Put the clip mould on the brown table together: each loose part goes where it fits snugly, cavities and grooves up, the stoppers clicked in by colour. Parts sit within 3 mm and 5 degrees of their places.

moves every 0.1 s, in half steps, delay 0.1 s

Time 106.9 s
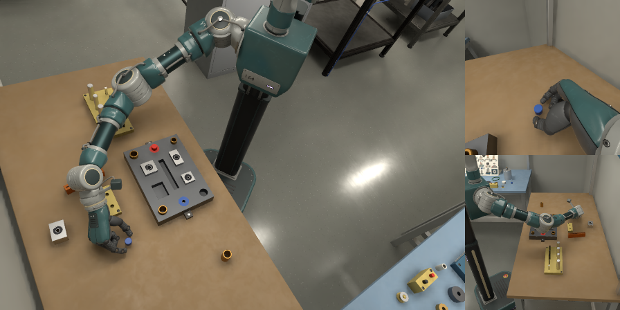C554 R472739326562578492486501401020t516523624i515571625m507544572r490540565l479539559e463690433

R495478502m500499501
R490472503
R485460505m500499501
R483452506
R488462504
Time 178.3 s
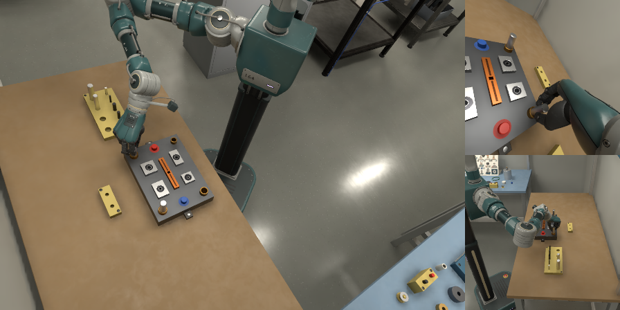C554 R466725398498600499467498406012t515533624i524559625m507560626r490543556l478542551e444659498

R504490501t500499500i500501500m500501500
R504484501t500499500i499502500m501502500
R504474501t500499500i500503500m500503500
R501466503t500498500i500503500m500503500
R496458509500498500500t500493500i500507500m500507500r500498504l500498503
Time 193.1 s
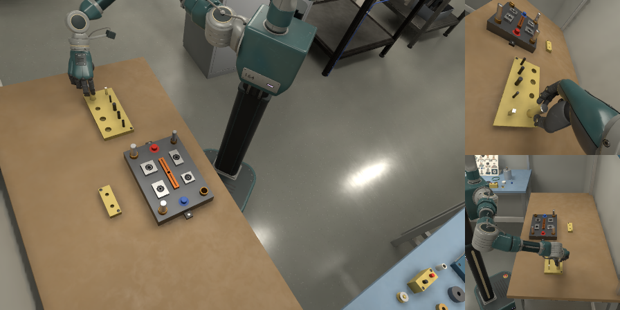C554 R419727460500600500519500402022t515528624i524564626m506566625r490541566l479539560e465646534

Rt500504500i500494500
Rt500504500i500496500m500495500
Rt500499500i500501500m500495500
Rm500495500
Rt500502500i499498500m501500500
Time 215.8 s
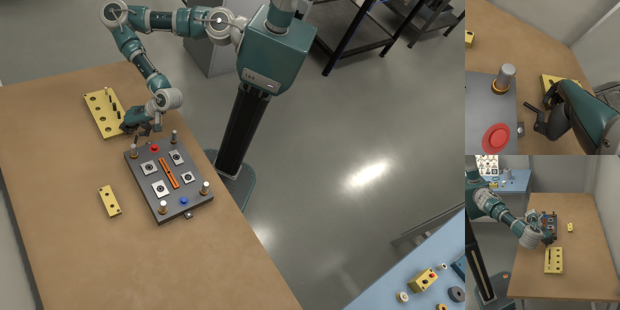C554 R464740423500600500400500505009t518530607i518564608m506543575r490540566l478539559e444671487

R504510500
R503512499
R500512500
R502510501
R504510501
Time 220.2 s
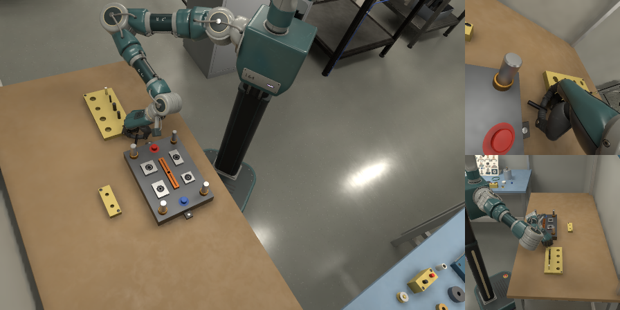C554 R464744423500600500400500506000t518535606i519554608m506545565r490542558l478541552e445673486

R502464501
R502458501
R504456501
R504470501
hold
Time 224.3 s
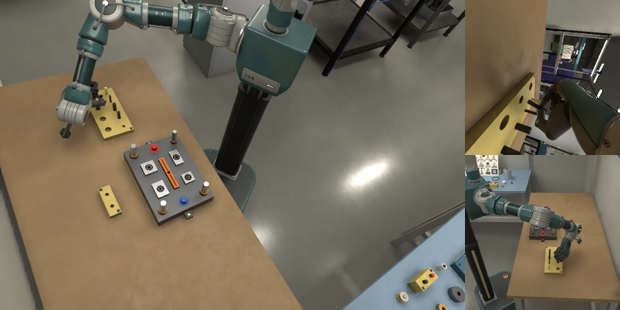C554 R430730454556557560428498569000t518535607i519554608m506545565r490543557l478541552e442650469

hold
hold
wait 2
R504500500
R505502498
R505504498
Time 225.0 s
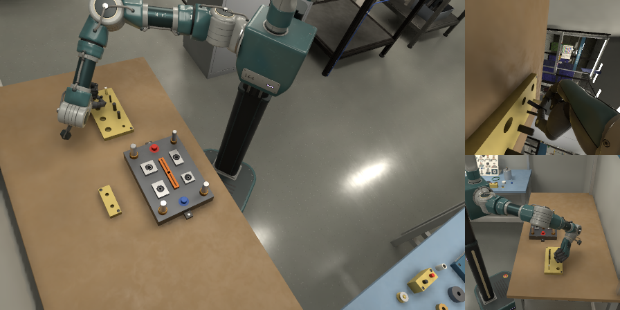C554 R430732454556556561428497569000t518535607i519554608m506545565r490543557l478541552e442651467

R503506497
R501506498
R499506497
R499506497
R501508498
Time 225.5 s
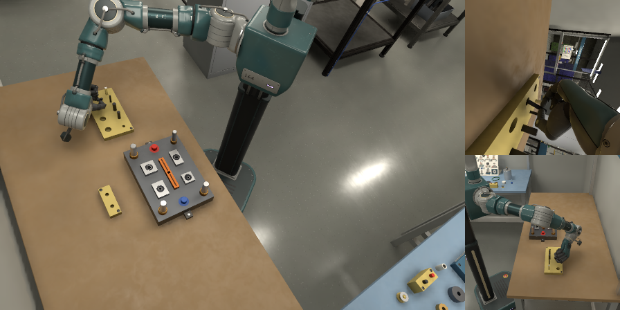C554 R429733453556556561428497569000t518535607i519554608m506545565r490543557l478541552e442652466

R501508498
R499506497
R499504497
hold
hold
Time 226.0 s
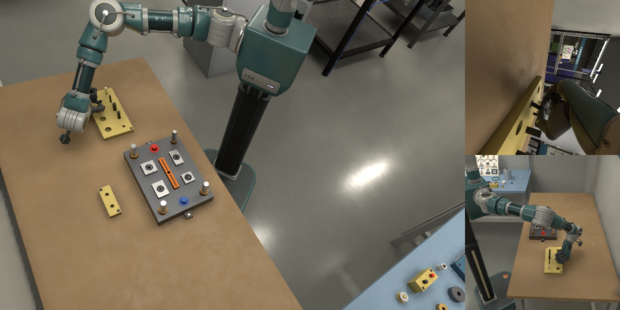C554 R429735452556556561428497569000t518535607i519554608m506545565r490543557l478541552e443653464

hold
Rt500502499i500498499
Rt501500500i500499500
Rt500499500i500501500
Rt500498500i500502500
Rt500497500i500503500
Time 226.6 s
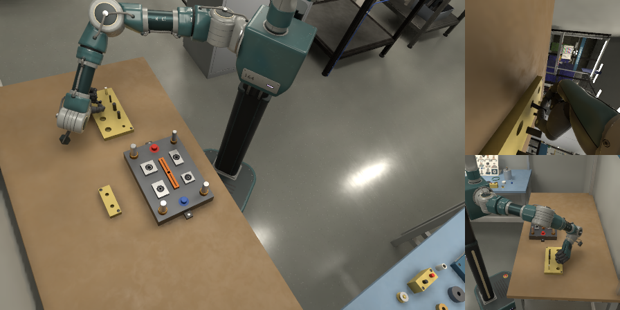C554 R429736452556556561428497569000t519535607i519554608m506545565r490543557l478541552e443653463

Rt499494501i499508500m500499503r500500502l500500502
Rt499493501i499509499m500499505l500500503
Rt499496499m500500506r500497504l500499504
Rt500499499i499504500m500500506r500498504l501498505
Rt500501499r500499503
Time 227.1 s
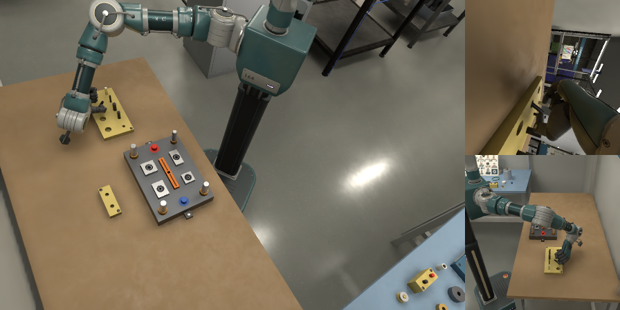C554 R429736452556556561428497569011t518528607i518565608m506544571r490540561l478540556e443653463

R500494500m500500503r500500502l501499503
R498486495r500500502
R492476488m500500501r500500502
R487468484r500500502l500500501
R484462481r500500502
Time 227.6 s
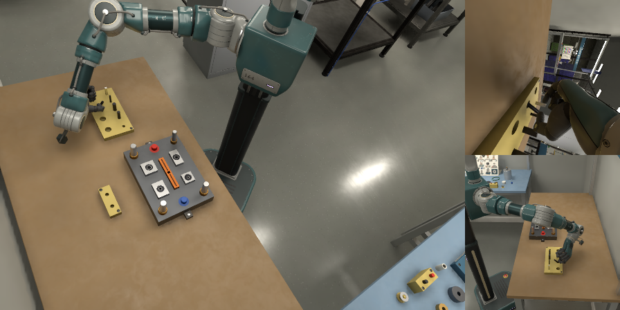C554 R427732450556556561428497569010t518529607i518565608m506544574r490540564l479539559e443653463

R481458478e505482482
R486464482e504482478
R493480491e503490486
R501494498500500500500e502498494
Re502498494
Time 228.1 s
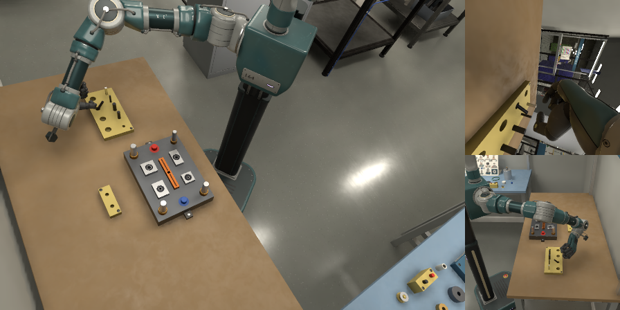C554 R423725446556556561428497569010t518529607i518565608m506544574r490540566l479539560e443649460

hold
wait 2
Rt500499501i500501502m500500501
Rt500493509i499509511m499501512
Rt501480517i500523517m498513534
Rt501470516i504534513m499544547
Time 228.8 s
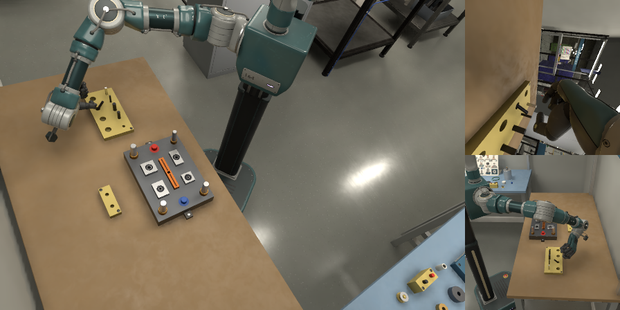C554 R423725446556556561428497569017t518525612i517571615m506543581r490540566l479539560e443648460

Rt500469508i504528505m501558538
Rt498478501i506514500m502548518
Rt497489499i504507499m502526502
Rt497494499m500510500
hold
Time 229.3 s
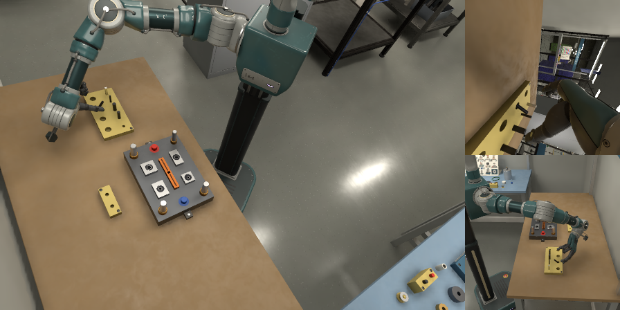C554 R423725446556556561428497569096t517490624i523603625m506602626r490540566l479539560e443648460

Rm500502500
hold
R504494501497500503500t500505501i500491501m500494499
R505484504490500509500t500511501i500486501m500489500
R508476507484502515500t500511501i500486500m500488500
R512478509477502521500t500513500i500489500m500487500
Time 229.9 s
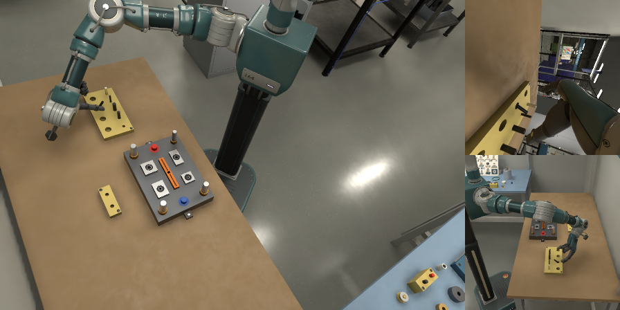C554 R423724446554560559428497569091t515493624i524597626m506601625r490540566l479539560e443647463

R515482510473502526500t500512500i500488500m500488500e496498584
R517486513470502527500t500513500i500487500m500488500e498512589
R517490513471502525500t500513500i500488500m500488500
R518494513473502526500t500512500i500488500m500488500
R518496513473502526500t500510500i500488500m500488500
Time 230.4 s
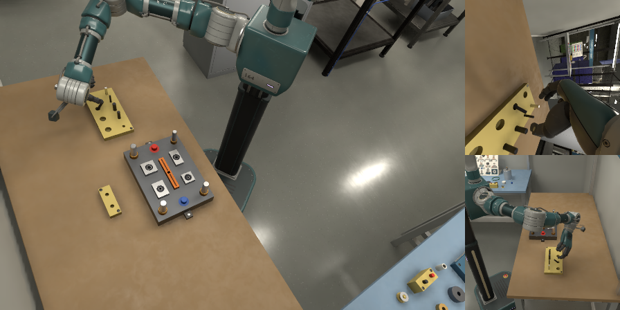C554 R425721448540582541430499571053t515512624i524578625m506582625r490540566l479539560e442647484

R518498513473502526500t500509500i500490500m500488500
R518502513472502528500t500509500i500495500m500493500
R517504513472502528500t500508500i500497500m500495500
R515508510473502526500t500503500i500499500m500497500
R514512509473502526500m500499500
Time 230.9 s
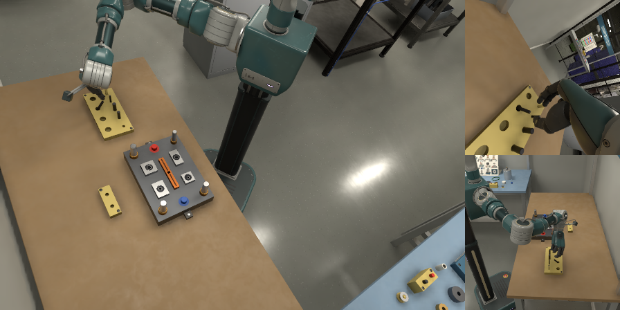C554 R428721450517597517431499572025t515526624i524566625m506567625r490540566l479539560e446653503

R510514508476500523500t500506498i500496499m500496499r500500499l500500499
R507516505484500515500t500502500i501500500m500499500r500500501l501500500e509500527
R506514502493500508500t500504499i500498499m500498499r500500499
Rt500498501i500502501m500501501r500500501
hold
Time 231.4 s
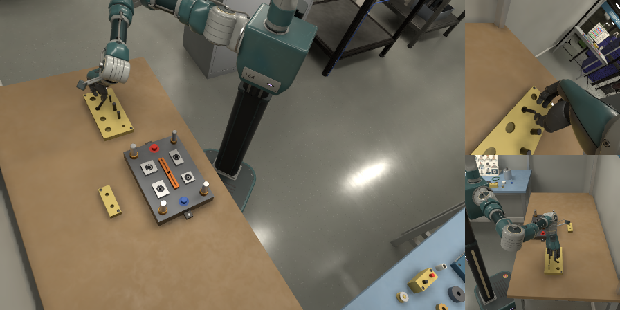C554 R430726451500600500431500572018t515530624i524563625m506564625r490540566l479539560e449656512

hold
hold
hold
R502508501499502502500
R499518502
R501524503
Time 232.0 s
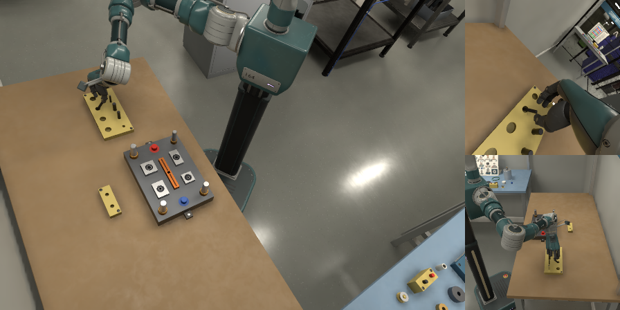C554 R429727451500600500432500573021t515529624i524565626m506565626r490540566l479539560e449656511

R504526501
R504522500
R502516501
R502514501
R502512501t500503500i500495500m500496500
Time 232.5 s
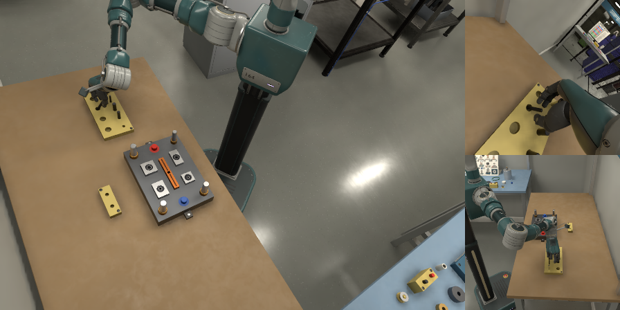C554 R429733451500600500432500573021t515529624i524565626m506565626r490540566l479539560e448655509

R502508501t500505500i500493500m500494500
R504506501t500505500i500493500
Rt500505500i500493499m500494499
Rt500504500i500493499m500494499
Rt500504500i500493500m500494500
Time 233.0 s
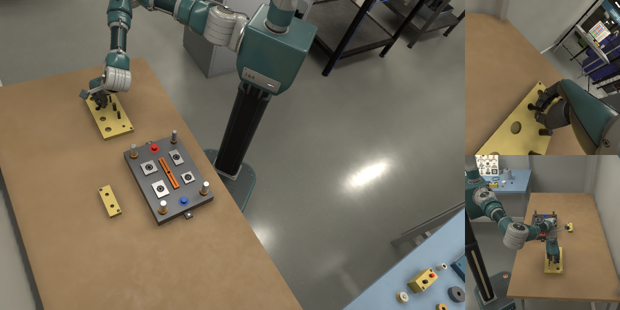C554 R429735451500600500432500573007t515534624i524556626m506558625r490540566l479539560e448655508

Rt500501500i499500500m500495500
Rt500502499i499498499m500501500
Rt500506498i499496498m500499499r500500498l500500499
Rm500500499r500500497l500500498
Rm500498499l500500497
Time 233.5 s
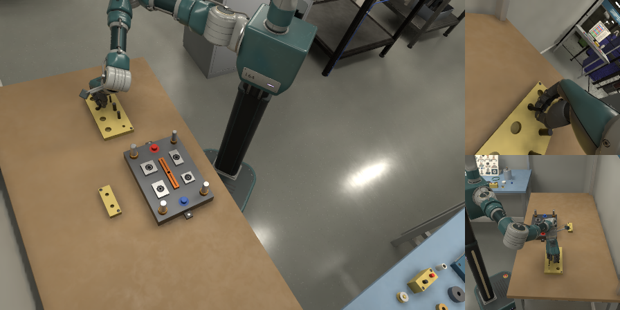C554 R429735451500600500432500573003t515536624i524554626m506554625r490540566l479539559e448655508

Rr500500497
Rl500500498
R502498501r500501498l500501498
R501496498
R499494497
R498492495
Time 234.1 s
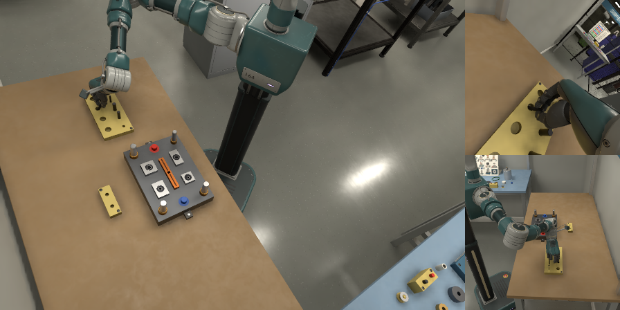C554 R429735451500600500432500573003t515536624i525554626m506554625r490541562l479540555e448655508

R496492494
R494492493
R492494493
R493496491
R493498491
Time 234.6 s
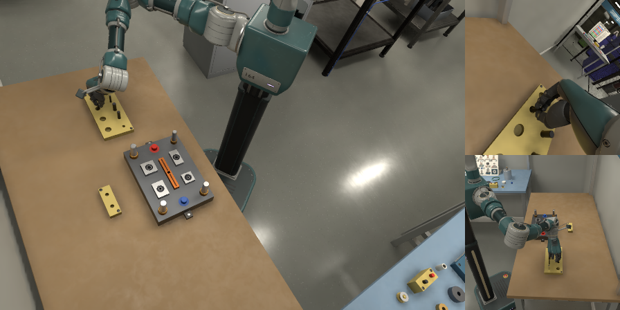C554 R427733449500600500432500573001t515537624i524552625m506554625r490541561l479540555e447655507

R494500493
R495500496
R499498497
hold
R504494501
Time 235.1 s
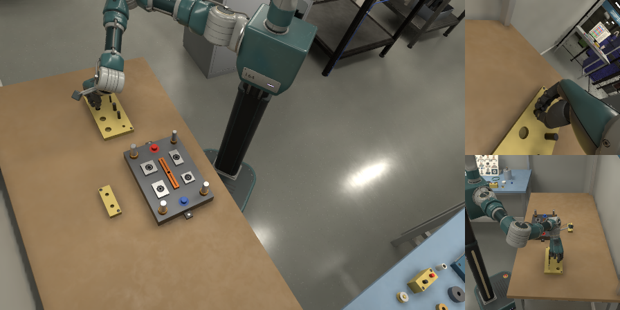C554 R425733447500600500432500573001t515537624i524552625m506554625r490541561l479540555e447654505

R506490502
R505484504
R505480504
R504474501
R504472501
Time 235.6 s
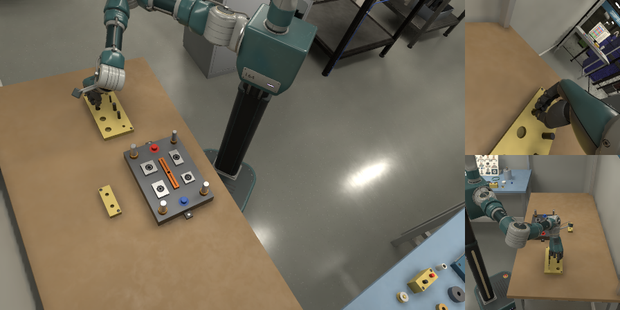C554 R426730448500600500432500573001t515537624i524552625m506554625r490541561l479540555e447654507

R504474501
R504482501
R502490501
Rt502503500i499499500m500497499r500500499
hold
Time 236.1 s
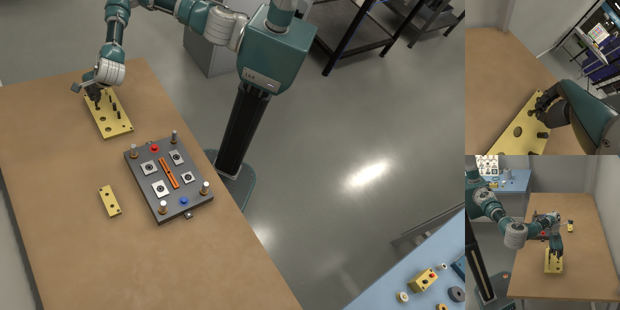C554 R426725448500600500432500573001t515537624i524552625m506554625r490541561l479540555e448655508

hold
Rt500505499i500498499
hold
hold
R501482496500498500500
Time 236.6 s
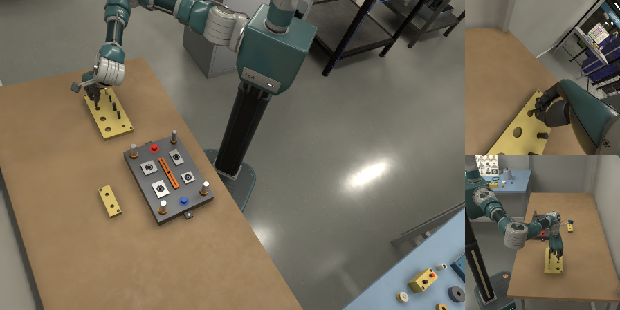C554 R426725448500600500432500573000t516537625i524552625m507553625r490541561l479540555e448655508

R498466489500494500500
R489454466500488500500
R480452439502480501500
R473458415502474501500
R471466401502470501500
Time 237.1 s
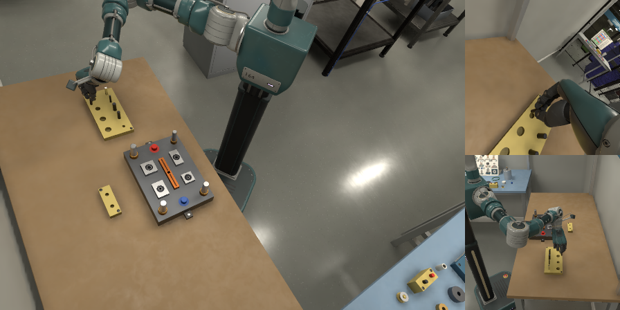C554 R423717441500600500426500567000t516538625i524552625m507553625r490541561l479540555e446653504

R474474394502470501500
R477480393502470501500
R484484391502470501500t499504499
R490486391501470503500
R498490388501470503500
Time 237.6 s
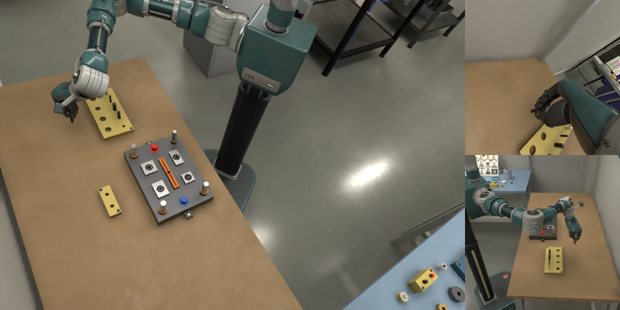C554 R416711413500600503411499545000t516538625i524552625m507553625r490541561l479540555e442647482

R508494390499470502500
R522496391500470500500
R535496396501470503500
R555498405501470503500e517494423
R573498416499470502500e518490436
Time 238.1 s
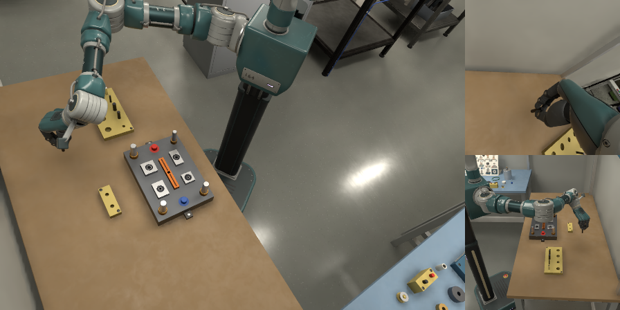C554 R419709384498600505402497519000t516537625i524552625m507553625r490541561l479540555e444646459

R590498434499472502500
R601498449501472503500
R608500464502470501500
R612500474502470501500e511496470
R614502488502470501500e514490469
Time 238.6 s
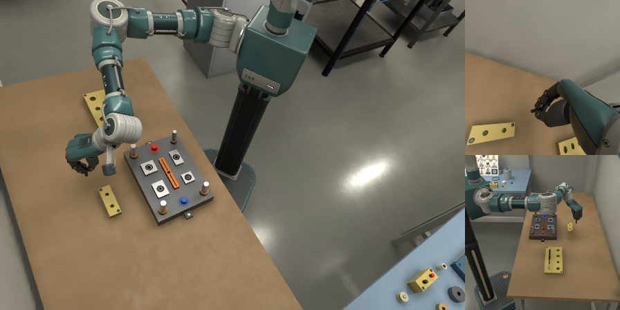C554 R442709367495600505400496492000t516537625i524552625m507553625r490541561l479540555e448644445

R615502495502470501500
R615502501502470501500
R615502507500472500500
R611506512500472500500e516500470
R606508515501472503500t499504498e520496465
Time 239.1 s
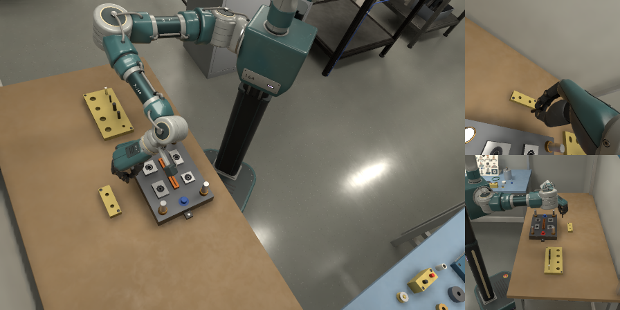C554 R472710365493600505406495465000t516537625i524552625m507553625r490541561l479540555e452643437

R589510515501476503500e518498468
R568512513502482501500
R540516509
R518518505
R506514502
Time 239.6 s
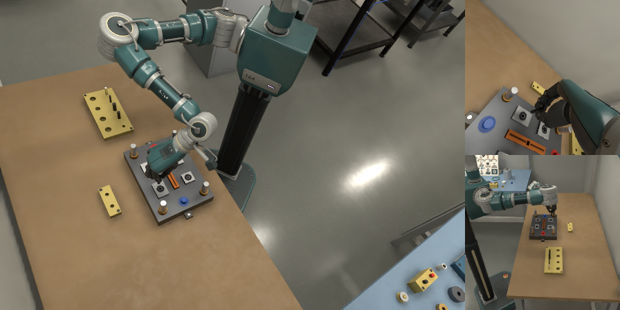C554 R492714368491599504414494449000t515537624i524552625m507553625r490541561l479540555e456644429

hold
hold
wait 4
R504500501
R504504501499500497500
R504508501
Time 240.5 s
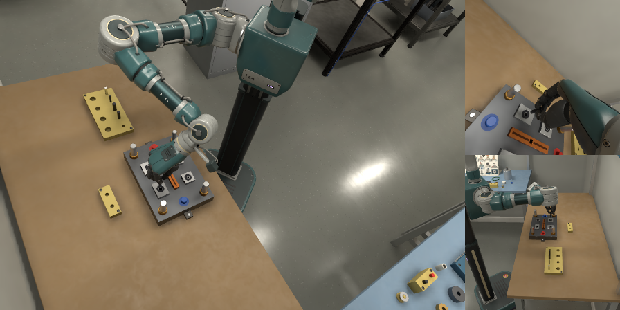C554 R492715368491600504414494449000t515537624i524552625m507553625r490541561l479540555e457644429

R504510501499500497500
R504510500499500497500
R504510500499500497500
R503510499499500497500
R502508501
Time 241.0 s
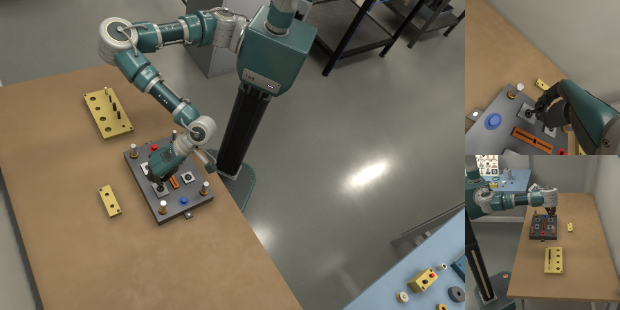C554 R493718368494600503414496449000t515537624i524552625m507553625r490541561l479540555e456646429

R504508501
R504508501
R504510501
R502510501
R502508501
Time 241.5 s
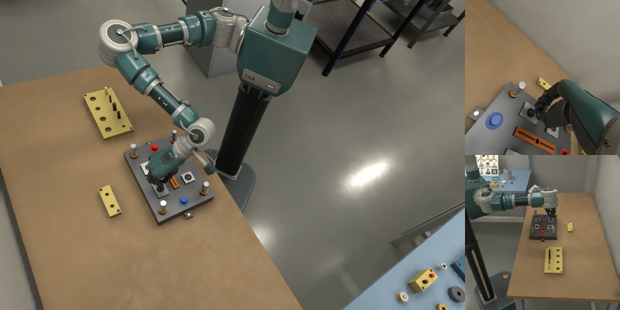C554 R493721368494600503414497449000t515537624i524552625m507553625r490541561l479540555e456648429

R499506502
R499506502
R501508503
R504510501
R504510501
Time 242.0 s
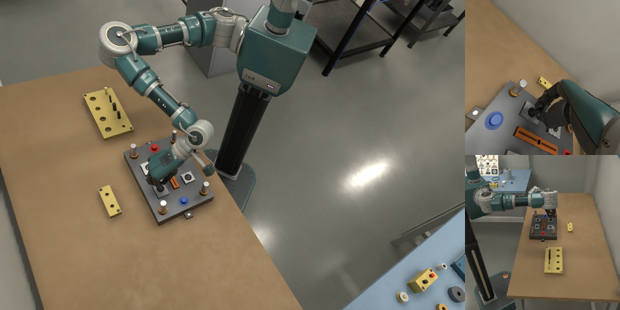C554 R492723368494600503414497449000t515537624i524552625m507553625r490541561l479540555e456649429

R502510501
R502508501
R504508501e501498498
R504510501
R504510501
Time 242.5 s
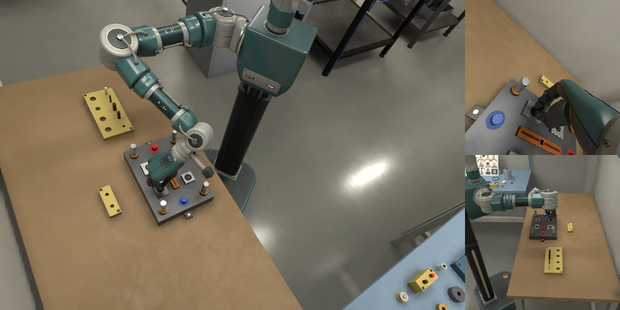C554 R492726368494600503414497449000t515537624i524552625m507553625r490541561l479540555e456650429

R504510501
R502508501
R502508501
R502508501
R504506501
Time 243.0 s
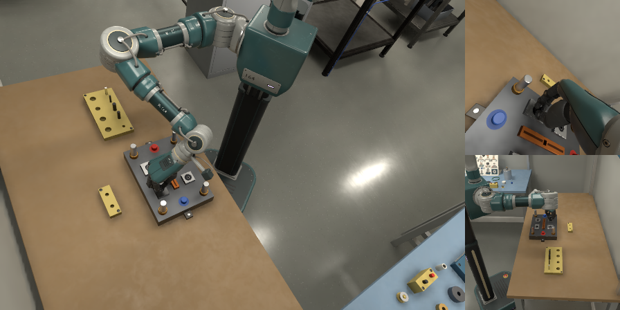C554 R492729368494600503414497449000t515537624i524552625m507553625r490541561l479540555e457652428

hold
hold
hold
R502500501t500502500i500499500m500499500
Rt499500500i500499500m500499500
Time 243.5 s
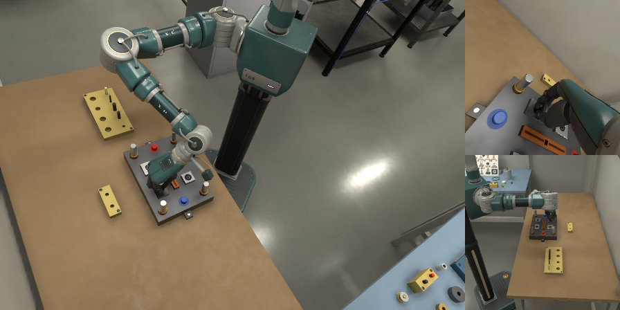C554 R492729368494600503414497449000t515537624i524552625m507553625r490541561l479540555e457652428

Rt500499500i500501500m500501500
Rt500498500i500502500m500502500
Rt500497500i500503500m500503500
Rt500497500i500504500m500503500
Rt500490500i500512500m500510500r500500502l500500502
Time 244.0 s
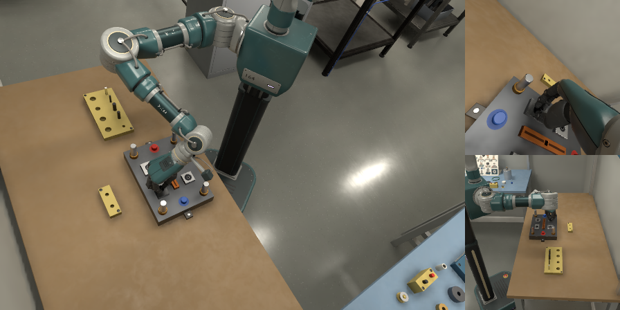C554 R492729368494600503414497449004t515536624i524554625m507556625r490541561l479540555e457652428

Rt500487500m500510500
Rt500487500i499509500r500500503
Rt500495500l500500502
Rt500502500r500500502
Rt500505500r500500502
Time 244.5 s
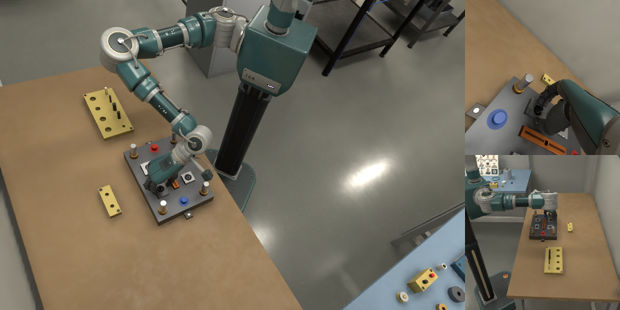C554 R492730368494600503414497449028t515523624i524566625m507566625r490541564l478540558e457652428

R504496501
R504490501l500499501
R502480501
R502470501
R495460509500494500500l501500501
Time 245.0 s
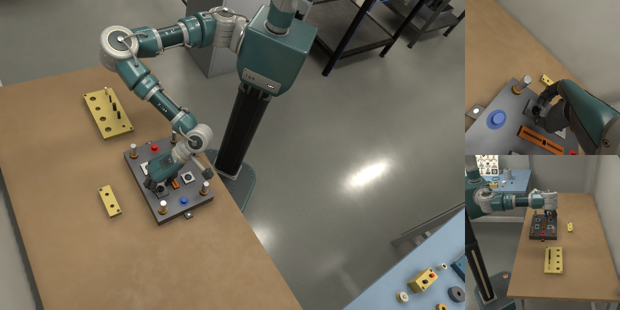C554 R492727368494600503414497449024t515527624i523566625m507567625r490541565l478539559e456651428

R480454520501486498500
R460458538499478497500e459468581
R442466557499470497500
R432476572499466497500
R430484578498466499500
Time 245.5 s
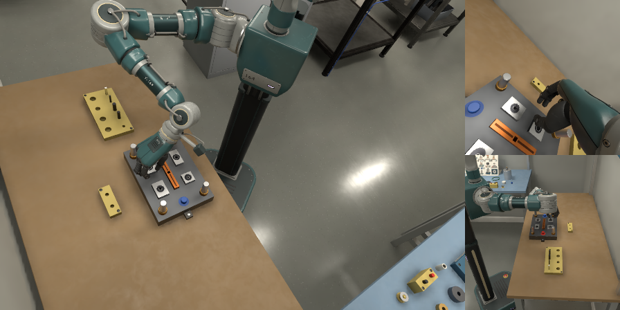C554 R480717379496600502427498432024t515527624i523566625m507567625r490541566l479539560e445645453

R431488581498466499500
R436492583501464498500
R439494586499464497500
R442498589499464497500
R445500593499464497500
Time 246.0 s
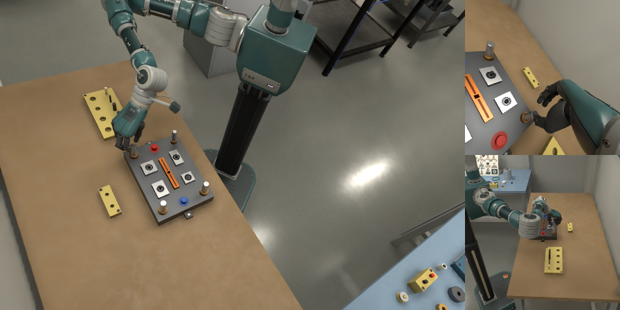C554 R464715399497600500449498414024t515527624i523566625m507567625r490541566l479539560e443650490

R449500594500464500500e566548652
R454504598500466500500e576544632
R459508598501464498500e579536613
R463514597501464498500e577524596
R468518595500466500500e571516576
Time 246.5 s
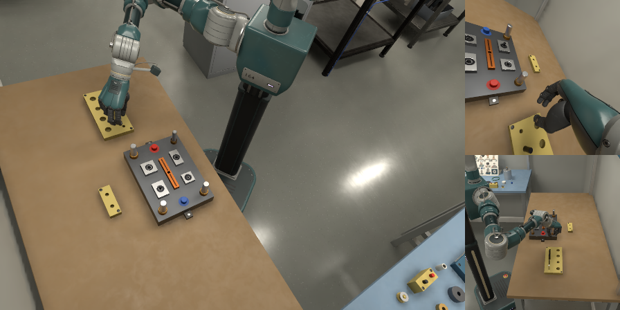C554 R451716425499600499479499402024t515527624i523566625m507567625r490541566l479539560e459661528

R475526583500470500500e557510554
R484536560503474499500e534508530
R491538535503482499500e515506512
R497532514
R501520503
